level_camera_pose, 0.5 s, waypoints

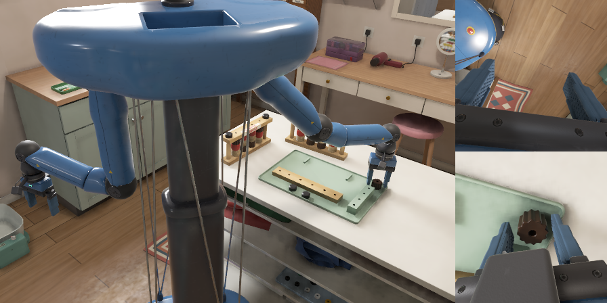R 613 938 1325, -1 100 0, 98 1 -22, 54. L -623 904 1103, 0 100 0, -90 0 43, 94. Base. Camera 1768, 1 52 86, 100 -2 0
R653734581499600500598501478054 L344726526500600500410500543094 B500500500

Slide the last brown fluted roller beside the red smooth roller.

R654735581500600500598500478014
